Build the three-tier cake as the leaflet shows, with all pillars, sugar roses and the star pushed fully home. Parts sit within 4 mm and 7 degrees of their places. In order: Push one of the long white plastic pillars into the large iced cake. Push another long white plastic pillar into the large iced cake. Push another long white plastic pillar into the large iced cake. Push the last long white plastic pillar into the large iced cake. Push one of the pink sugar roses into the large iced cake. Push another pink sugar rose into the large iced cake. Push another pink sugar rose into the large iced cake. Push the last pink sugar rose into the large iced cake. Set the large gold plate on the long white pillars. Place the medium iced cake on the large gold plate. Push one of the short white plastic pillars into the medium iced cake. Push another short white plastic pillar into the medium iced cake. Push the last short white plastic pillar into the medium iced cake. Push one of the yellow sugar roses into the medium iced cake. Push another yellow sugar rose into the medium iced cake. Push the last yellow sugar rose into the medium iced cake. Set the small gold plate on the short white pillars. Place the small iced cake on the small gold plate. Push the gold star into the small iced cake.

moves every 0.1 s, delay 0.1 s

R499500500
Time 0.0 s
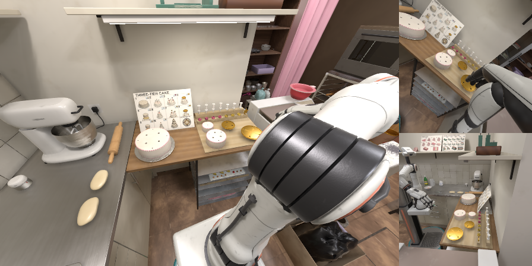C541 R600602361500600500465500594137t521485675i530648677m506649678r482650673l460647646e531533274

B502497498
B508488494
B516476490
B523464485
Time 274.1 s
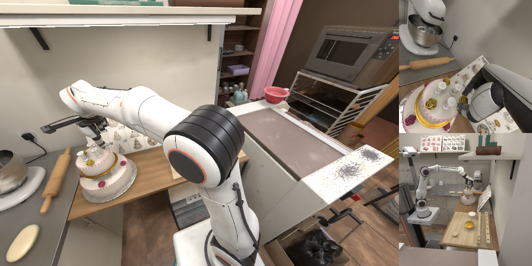C541 R385609357499600501421499562011t523544676i522589678m509564589r485561579l469559572e503537285

R502504499
R502504499
R501504499
R501504499
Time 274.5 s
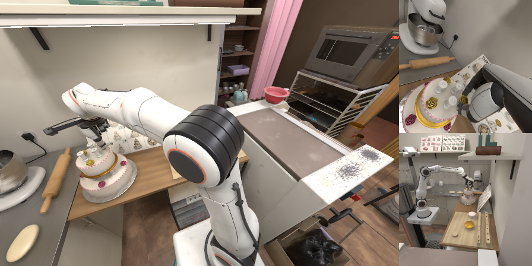C541 R385612357499600501421499562011t523544676i522589678m509564589r485561579l469559572e503537285

R501503499
R501503499t500506499i501493498
R502503499
R502503499
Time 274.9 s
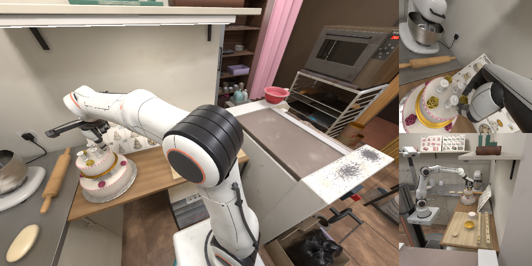C541 R385614356499600501421499562011t522544677i522588678m509564589r485561579l469559572e503537286

R502503499
R501504499
R501503499
hold
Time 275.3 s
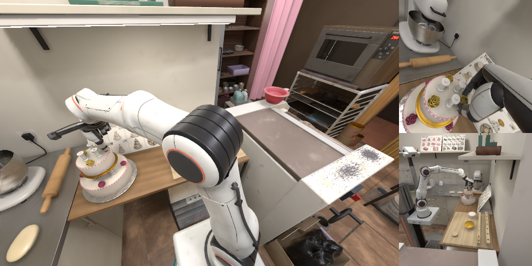C541 R385615356499600501421499562008t522546676i522586677m509564589r485561579l469559572e503537286

Rt499506499i500495499
Ri500496499
hold
Rt500505499i501494499
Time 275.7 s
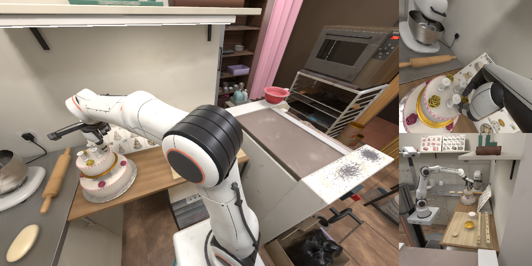C541 R385615356499600501421499562007t522547676i522586677m509564589r485561579l469559572e503537286

hold
hold
Rt500504499i501494499
R501499500t500502499i500498499
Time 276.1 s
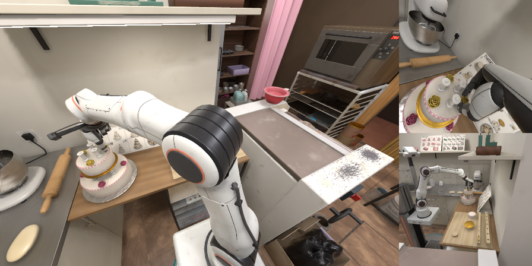C541 R385615356499600501421499562009t522546677i522588679m509564589r485561579l469559572e503537286

Rt500500499i500500499
Rt500499500
Rt500499500i500501500
Rt500498500i500501500
Rt499495500i499505500m500499502r500499502l500499502
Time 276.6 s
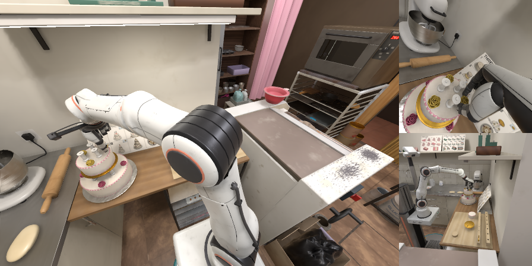C541 R385615356499600501421499562012t522544676i522590678m509564589r485561579l469559572e502537286

Rt499489500i499511500m500501505r500500505
Rt499488500i499509500m500499506r501497508l500499506
Rt500490500i500504500m499499511r500499504l502496506
Rt500495500m499498510r500498507l501497508
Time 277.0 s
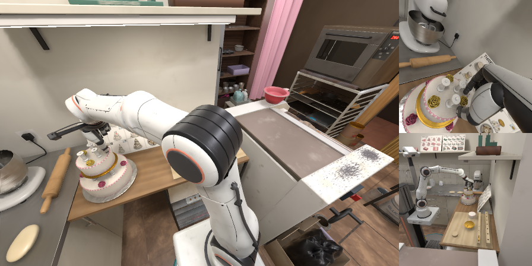C541 R385615356499600501421499562027t521533676i521600678m509563595r486559586l469558577e502537286

Rt500500501r500498507l501499506
R501497499t500503500m500500503l500501504
R501491499m500500502
R502485500t500503500l500500501
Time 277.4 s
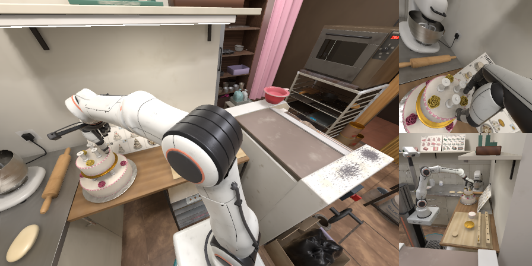C541 R385615356499600501421499562027t521532677i522599678m509562604r486557593l470556584e503537286

R510483503
R520485508
R533493516
R542502522
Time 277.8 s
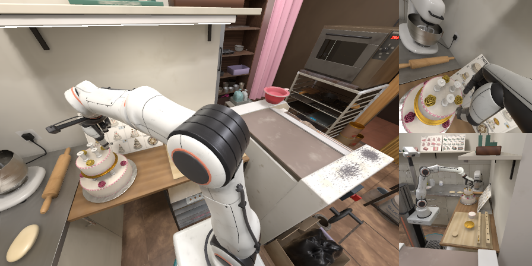C541 R391608359499600501421498562025t521534677i522599678m509561605r486557593l470556584e508536284

R547507524
R549507523
R548508522
R549509523
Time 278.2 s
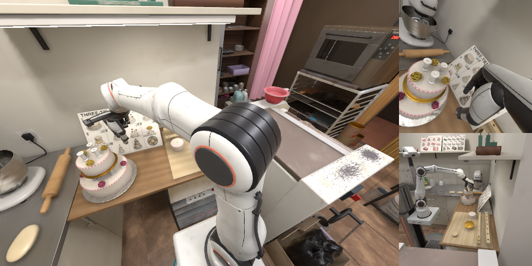C541 R410612369498600501421498562025t521534677i522599678m509561605r486557593l470556584e516534281

R549511523
R548512523
R548516525499501498500
R546518525
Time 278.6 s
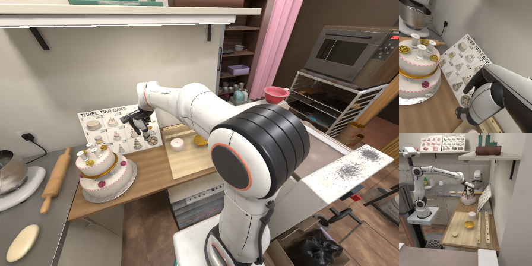C541 R431617380498600501421498562025t521534677i522599678m509561605r486557593l470556584e520533281

R544518524
R545517523
R547515523
R549515522
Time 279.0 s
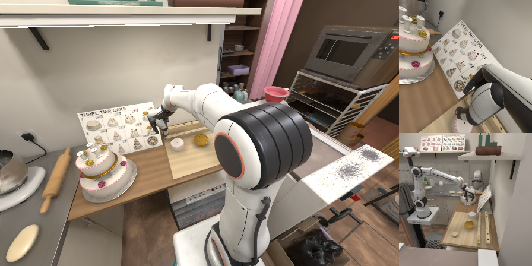C541 R451625391499600500422499562025t521534677i522599678m509561605r486557593l470556584e521534284

R550517522
R550519523500501499500
R550520523
R548519522
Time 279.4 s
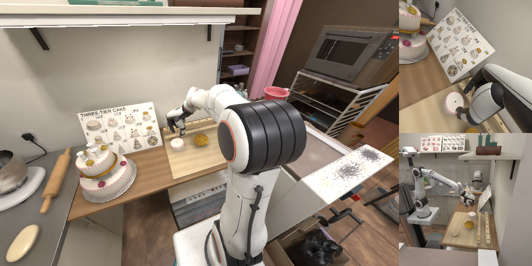C541 R473633401499600500422499562025t521534677i522599678m509561605r486557593l470556584e523535291

R545520520
R541521519
R537521518
R533520517
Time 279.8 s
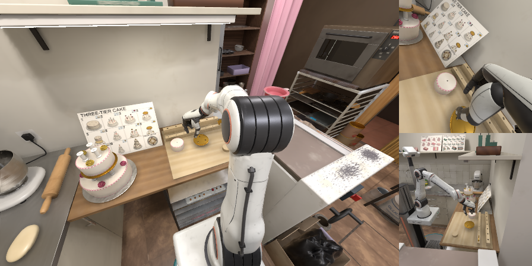C541 R492642410499600500422500562025t521534677i522599678m509561605r486557593l470556584e526538301

R526517514
R519515511
R511511506501501499500
R507508502
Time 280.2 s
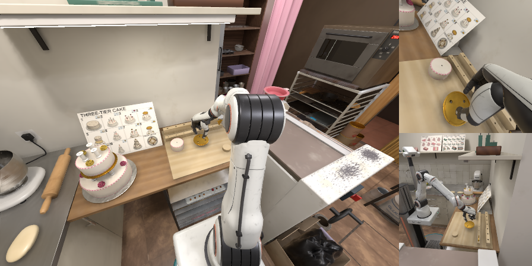C541 R502650416500600500422500563025t521534677i522599678m509561605r486557593l470556584e528541308

R503504499
R501501499
hold
hold
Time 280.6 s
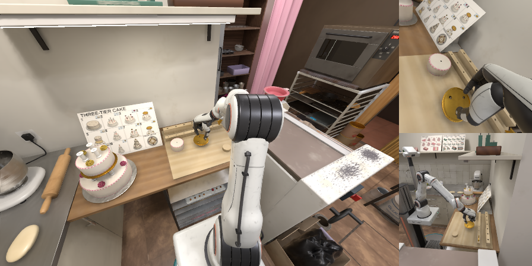C541 R503652417500600500422500563025t521534677i522599678m509561605r486557593l470556584e528541308

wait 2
R499499498
hold
R499499499
hold
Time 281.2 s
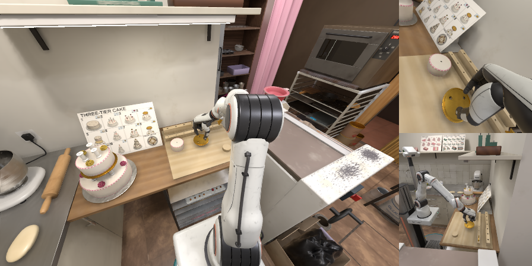C541 R503652417500600500422500563025t521534677i522599678m509561605r486557593l470556584e528541308

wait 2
Rt500495501i500507502m500500506
Rt500480503i500523503m499503528
Rt500467502i508538501m498531559
Rt500459497i509535497m499577562
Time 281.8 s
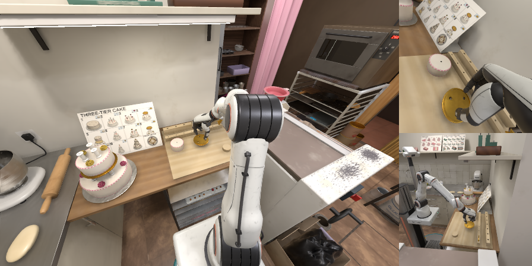C541 R502652417500600500422500563047t521521679i522617681m508562626r486557593l470556584e528541308

Rt500470495i507522496m499573538
Ri505510497m502546510
Rm502521500
hold
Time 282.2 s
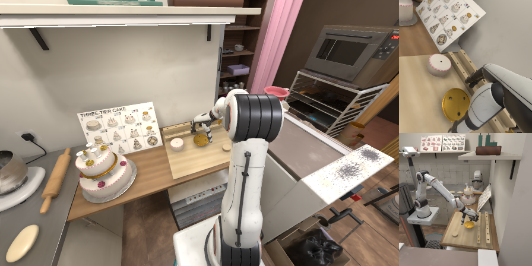C541 R502652417500600500422500563136t521485675i532644679m508640678r486557593l470556584e528541308

hold
hold
hold
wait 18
R501505498t500505501i501502499m500499500
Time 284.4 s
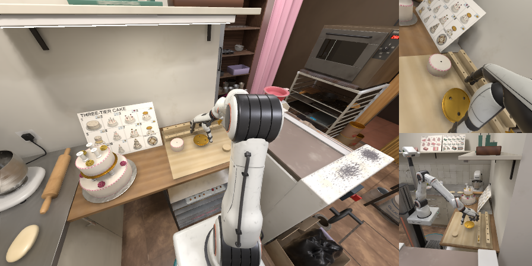C541 R502652417500600500422500563137t521484675i533644679m509649678r486557593l470556584e528541308

R501512498t500508502i501498500m500495500
R501518499i501499499
R501519500m500495500
R500516499i500505498m500496500
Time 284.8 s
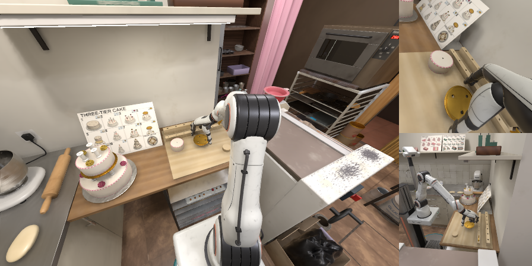C541 R503659417500600500422500563127t521492677i533636681m509644678r486557593l470556584e528542311

R500510499i500506498
Ri500509497m500499500
Rt500507501i500507498m500497500r500500499l500500499
Rt500500499i501508498m500499500r500500501l500500501
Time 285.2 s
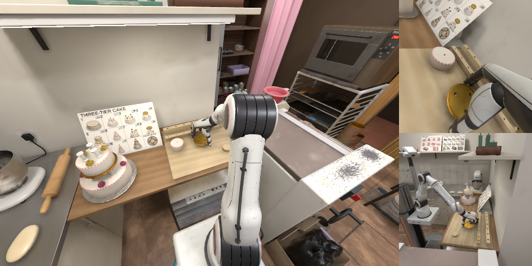C541 R503662417500600500422500563124t521494677i533638680m509640678r486557593l470556584e528543312

Rt500499499i501504498
Rt500499499i501500498m500498500r500500501l500500501
Rt500507500i500492499m500493500
Rt500513500i500490499m500488500
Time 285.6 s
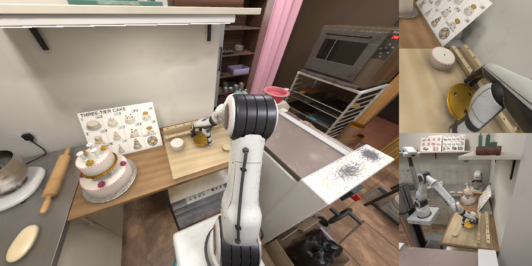C541 R503662417500600500422500563120t521496676i534638678m509637678r486557594l469555585e528543312

Rt500513500i500489500m500488500
Rt500512500i500488500m500488500
Rt500499500i500496500m501500500
Rt500506501i500499500m500499500r500500498l501500499
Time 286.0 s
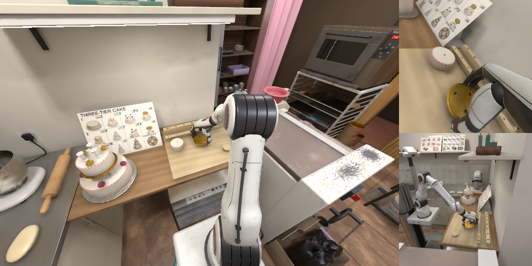C541 R503662417500600500422500563103t521503676i534627678m509627678r486557594l469555585e528543312

Rt500511501i500499501m500498500r500500496l501501496
R500498498r500500496
Ri499496500r500500496l501501496
Rt500508500m500495500r500500496l501501496
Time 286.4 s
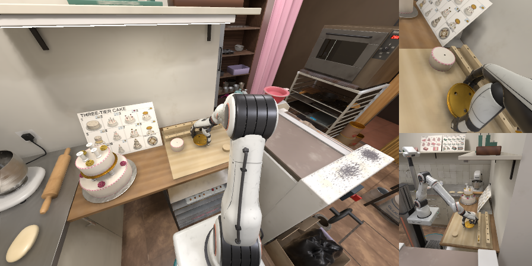C541 R503661417500600500422500563103t521506677i534629678m509629678r486557590l470557581e528543312

Rr500500496
R501497499r500501496l500501497
R501492499r500501496l500501497
R499485498
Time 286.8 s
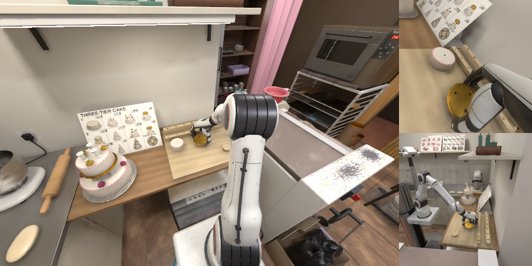C541 R503660417500600500422500563102t521505677i533629678m509629678r486557585l470558576e528543311

R494476496r500501496l500501497
R488469494
R479465489
R471466483r499502498l500501498
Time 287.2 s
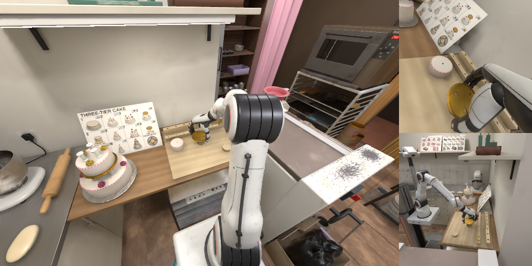C541 R497648414500600501423500563102t521505677i533629678m509629678r486558581l469559573e526539304

R465469479
R462472478
R460473478499499500500t501509501r500502499
R459471478
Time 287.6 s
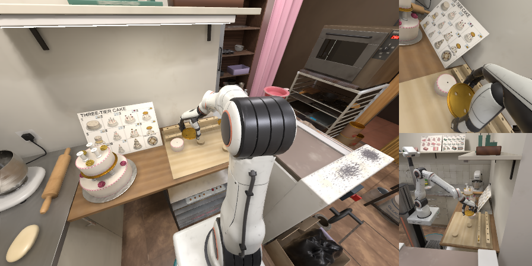C541 R481636405501600501422500563102t521505677i533629678m509629678r486560579l469560572e523535292

R459472477
R458474476
R457475475
R456476475
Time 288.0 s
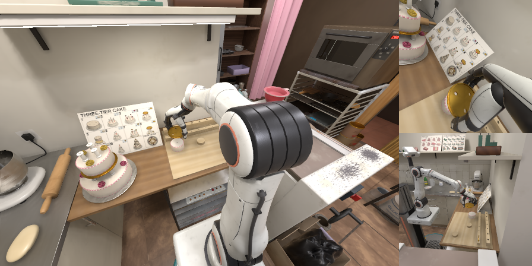C541 R462624395501600500422501563102t522505677i533629678m509629678r486561579l469560572e522533283

R457477475
R458478476500499501500
R458480476
R456482475
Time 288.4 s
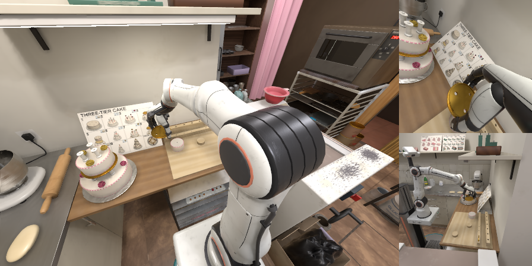C541 R443615384501600501422501562102t522505677i533629678m509629678r486561579l469560572e522533279

R454482474
R454482474
R454482474
R455482475
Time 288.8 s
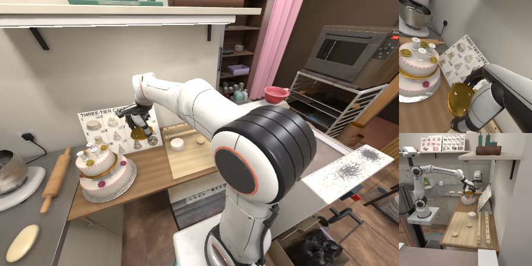C541 R423607373501600500422501562102t522505677i533629678m509629678r486561579l469560572e519533279

R456483474
R455483473
R455484473500499501500
R456485474
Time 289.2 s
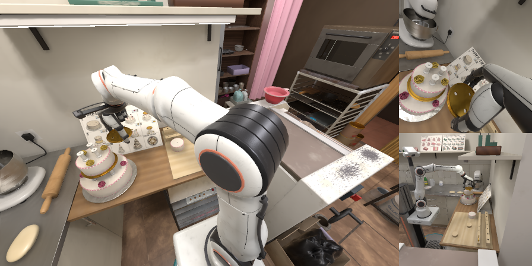C541 R402600361502600501422501562102t522505677i533629678m509629678r486561579l469560572e513534281

R458487476t499508500i500496501
R460489477
R465493479499499502500
R471497481
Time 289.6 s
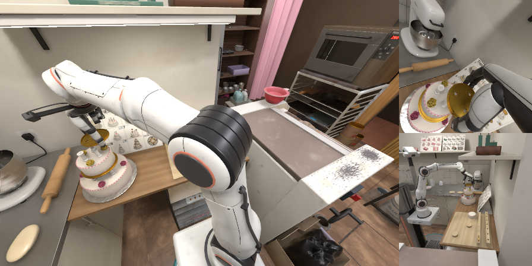C541 R384596351501600500421501562102t521505677i534629678m509629678r486561579l469560572e503537284

R480503486
R487508491500500501500
R495510497
R500508500
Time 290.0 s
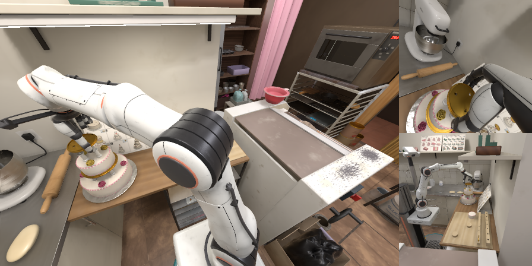C541 R377599347501600500421501562102t521505677i534629678m509629678r486561579l469560572e499538285

hold
hold
hold
hold
Rt501509500m500496499
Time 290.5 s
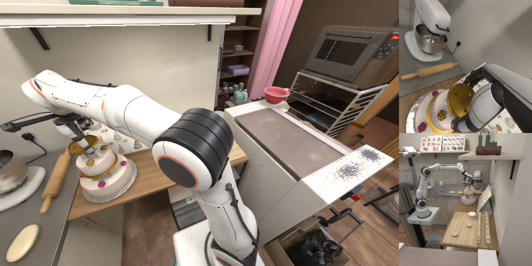C541 R377601347500600500421500561102t521505677i534629678m509629678r486561579l469560572e499538285

R503499500
hold
hold
hold
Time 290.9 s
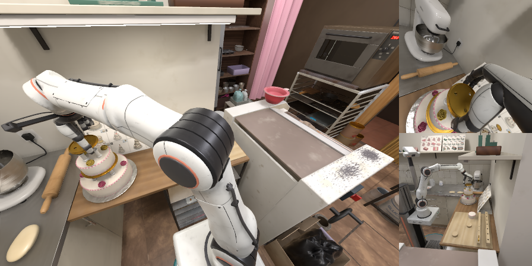C541 R378601347500600500421500561102t521506677i534629678m509629678r486561579l469560572e500538284

hold
R502501500
R503504499
R503505499500499500500
R503505499
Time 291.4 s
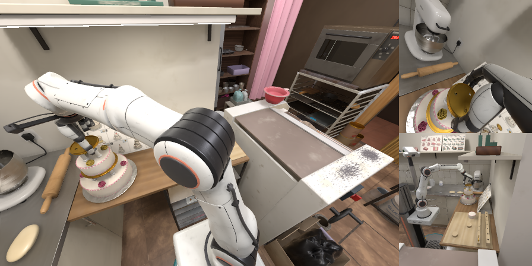C541 R378602347500600500421500561102t521506677i534629678m509629678r486561579l469560572e500538284

R503504499
R503504499
R502504499
R502504499
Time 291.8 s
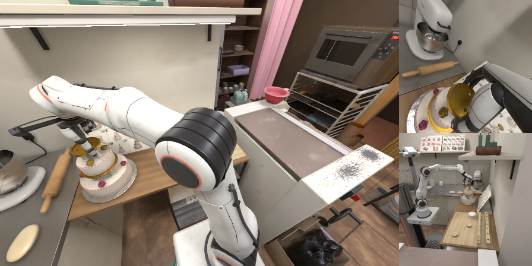C541 R379605347500600500421500561102t521506677i534629678m509629678r486561579l469560572e500538284

R501503499
R501503499
R501503500
R502503500
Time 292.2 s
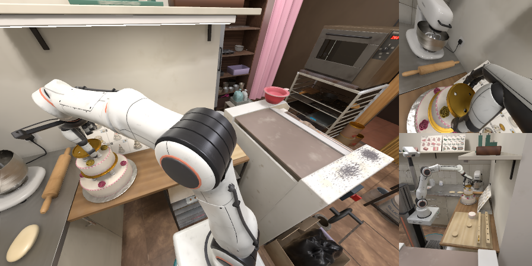C541 R378607347500600500421500561102t521506677i534629678m509629678r486561579l469560572e500538284

hold
hold
hold
hold
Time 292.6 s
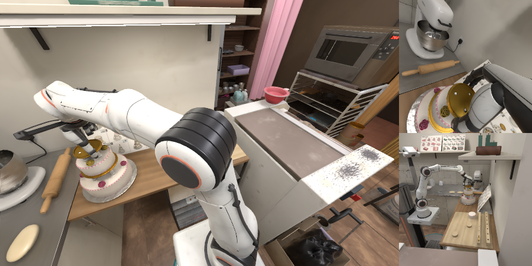C541 R379607347500600500421500561104t521505676i534630679m509629678r486561579l469560572e500538284

Rt500504500i500498500m500498500
Rt500501500i500500501m500499500
Rt500499500i500501500m500501500
Rt500499500i500502500m500502500
Rt500498500i500502500m500503500
Rt500497500i500503500m500503500
Rt500493500i500505500m500505500r500498505l501498505
Rl500498504
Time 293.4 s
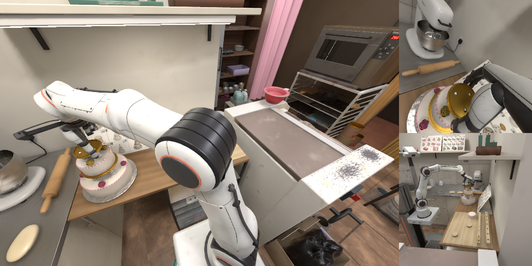C541 R379607347500600500421500561110t521502676i534633679m509633678r486561579l469560572e500538284

Ri500502499r500498510l501497508
Rr500498507l500499505
R501495499r500500505l500501504
R501488499r500500503l500500502
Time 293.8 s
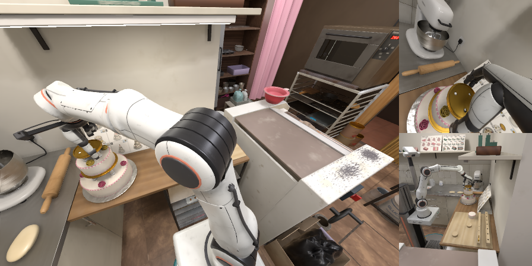C541 R379607347500600500421500561118t521497676i534636678m509636678r486558590l469557580e500538284

R506483502500499500500r500500503l501500502
R514481508
R525486516500498500500r500499502l501499502
R536494523500497500500
